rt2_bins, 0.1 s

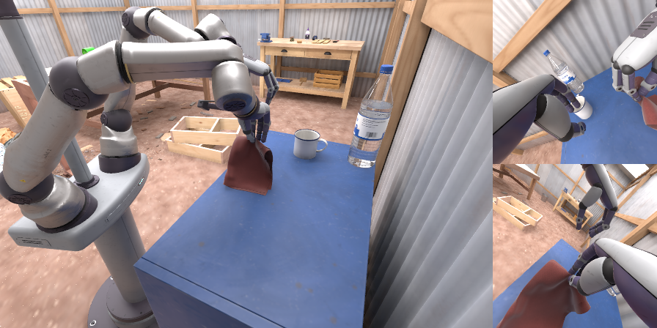R 598 -26 140, 6 20 -98, 25 94 21, 0, tips 18 50 134, 24 64 138, 5 60 138, -12 56 134. L 608 115 204, 17 -2 -98, -98 11 -17, 31, tips 17 -28 137, 25 -75 138, 5 -75 138, -14 -75 134. Camera 658 -655 463, -11 83 -54, 99 12 -2

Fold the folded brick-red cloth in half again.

0 128 128 137 140 125 127 255 128 128 128 128 128 128 128 128 128 128 128 128 128 128 128 128 128 128 182 128 128 128 128 128 128 128 128 128 128 128 128
